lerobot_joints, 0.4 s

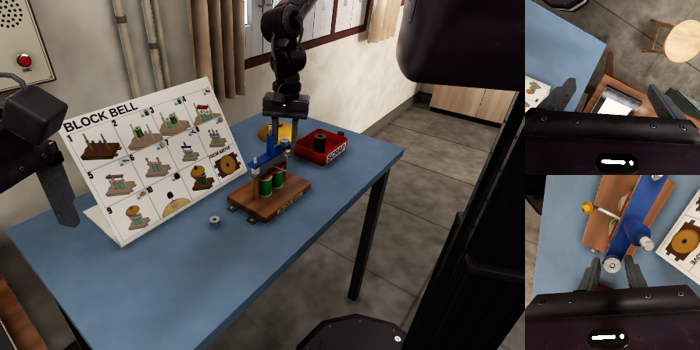R joints 86 48 -121 116 -60 -17 -122, 356 -195 969, 0 0 -100, 100 10 0, 36. L joints -32 125 11 100 -60 24 120, 450 441 1158, 0 0 -100, 0 100 0, 110. Torso joints 920. Base. Camera 180 572 1382, 25 -79 -56, -96 -29 0
{"right_j1.pos": 85.6, "right_j2.pos": 47.9, "right_j3.pos": -120.6, "right_j4.pos": 115.7, "right_j5.pos": -59.9, "right_j6.pos": -17.1, "right_j7.pos": -121.6, "right_grip.pos": 33, "left_j1.pos": -31.6, "left_j2.pos": 124.6, "left_j3.pos": 11.4, "left_j4.pos": 99.9, "left_j5.pos": -60.1, "left_j6.pos": 24.3, "left_j7.pos": 119.8, "left_grip.pos": 100, "t1.pos": 919.6, "forward.pos": 0.0, "left.pos": 0.0, "turn_left.pos": 0.0}

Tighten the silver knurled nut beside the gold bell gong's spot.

{"right_j1.pos": 87.5, "right_j2.pos": 47.0, "right_j3.pos": -123.2, "right_j4.pos": 115.7, "right_j5.pos": -58.4, "right_j6.pos": -16.3, "right_j7.pos": -136.7, "right_grip.pos": 13, "left_j1.pos": -31.7, "left_j2.pos": 124.6, "left_j3.pos": 11.5, "left_j4.pos": 99.9, "left_j5.pos": -60.0, "left_j6.pos": 24.3, "left_j7.pos": 119.8, "left_grip.pos": 100, "t1.pos": 920.2, "forward.pos": 0.0, "left.pos": 0.0, "turn_left.pos": 0.0}
